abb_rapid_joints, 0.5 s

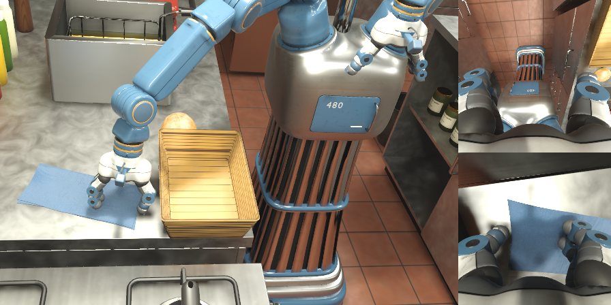R joints 31 66 -34 50 32 41 40, 521 -614 31, 26 -12 -96, -19 -98 7, 72, tips 0 -47 116, 15 47 117, -15 48 118. L joints -49 39 -18 84 -6 69 126, 441 -78 338, 0 0 -100, 0 -100 0, 115, tips 0 72 116, 15 -71 117, -15 -71 117. Torso joints 319. Camera 1312 -578 825, -76 17 -63, 12 98 12
T_ROB_R: MoveAbsJ [31.3,66.3,-34.2,50.0,31.9,40.8,40.0], vmax, fine, tool0;
T_ROB_R: g_MoveTo 71.9;
T_ROB_R: Set_thumb [0.0,-47.2,116.0];
T_ROB_R: Set_index [15.1,47.0,117.4];
T_ROB_R: Set_middle [-15.0,47.6,117.7];
T_ROB_L: MoveAbsJ [-48.7,39.4,-18.2,84.3,-5.6,69.0,125.8], vmax, fine, tool0;
T_ROB_L: g_MoveTo 114.6;
T_ROB_L: Set_thumb [0.0,72.0,115.6];
T_ROB_L: Set_index [15.2,-70.6,117.3];
T_ROB_L: Set_middle [-15.2,-70.6,117.3];
Set_torso [319.2];

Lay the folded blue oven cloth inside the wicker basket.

T_ROB_R: MoveAbsJ [31.7,68.0,-34.5,48.4,31.7,40.4,40.6], vmax, fine, tool0;
T_ROB_R: g_MoveTo 75.7;
T_ROB_R: Set_thumb [0.0,-49.7,116.1];
T_ROB_R: Set_index [15.1,49.0,117.3];
T_ROB_R: Set_middle [-15.0,49.2,117.6];
T_ROB_L: MoveAbsJ [-48.7,39.7,-18.1,84.0,-5.6,69.1,125.8], vmax, fine, tool0;
